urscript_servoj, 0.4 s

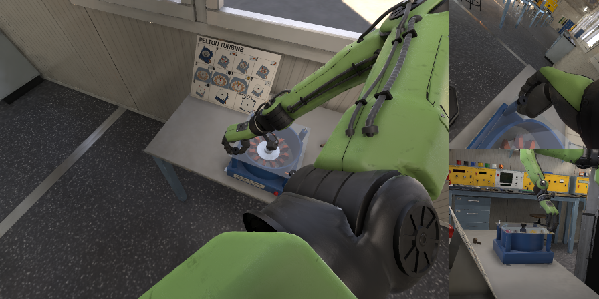R joints -52 109 122 -8 77, 372 -294 179, 0 0 -100, 77 64 0, 17, tips 15 30 124, 23 61 125, 7 63 125, -10 43 56. Torso joints 752. Base. Head -37 57. Camera 106 -43 754, 43 -33 -84, -61 -80 0
servoj([-0.9025, 1.8993, 2.1331, -0.1435, 1.3363])
rq_move(210)
set_thumb([0.015, 0.030, 0.124])
set_index([0.023, 0.061, 0.125])
set_middle([0.007, 0.063, 0.125])
set_ring([-0.010, 0.043, 0.056])
set_torso([0.752])
set_base([0.000, 0.000, 0.0000])
set_head([-0.6507, 1.0005])

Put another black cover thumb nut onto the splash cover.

servoj([-0.9017, 1.8987, 2.1315, -0.1414, 1.3365])
rq_move(250)
set_thumb([0.016, 0.051, 0.117])
set_index([0.021, 0.050, 0.122])
set_middle([0.006, 0.053, 0.121])
set_torso([0.746])
